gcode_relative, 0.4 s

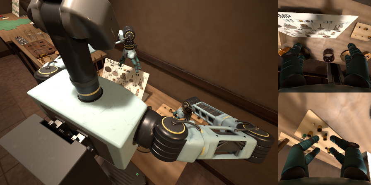R 454 -268 110, 18 10 -98, -51 86 0, 25, tips 19 -21 131, 19 21 131, -19 21 131, -19 -21 131. L 515 158 348, 0 0 -100, 0 -100 0, 112, tips 19 66 131, 19 -66 131, -19 -66 131, -19 66 131. Base. Camera -101 -233 857, 61 31 -72, 48 -88 2

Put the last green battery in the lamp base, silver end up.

T1 G91 G1 X58.4 Y-46.2 Z-17.5 A0.5 B-0.1 C-29.1 S25.6
